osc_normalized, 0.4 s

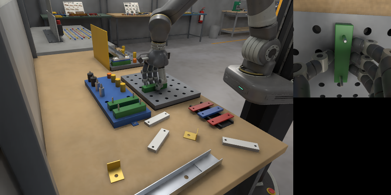R 531 -26 914, 3 -5 -100, 39 -92 6, 29, tips 0 -27 176, 30 25 178, 0 25 178, -30 25 178. Base. Camera 677 758 1282, -12 -87 -48, -99 12 3

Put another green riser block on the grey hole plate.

[-0.005, 0.000, 0.018, 0.000, 0.000, 0.000, 0.53, 0.000, -0.011, 0.001, 0.000, 0.012, 0.001, 0.000, 0.011, 0.001, 0.000, 0.011, 0.001, 0.000, 0.000, 0.000]
